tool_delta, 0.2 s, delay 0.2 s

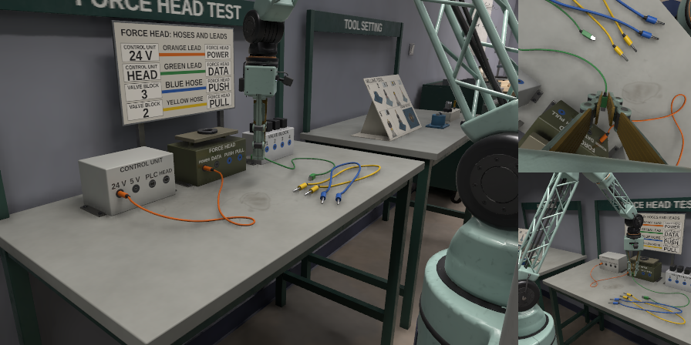R -1 279 1122, -4 100 -1, -10 -1 -99, 14. Camera 1234, 0 29 96, 100 0 0

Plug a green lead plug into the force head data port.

R444516525504496555494
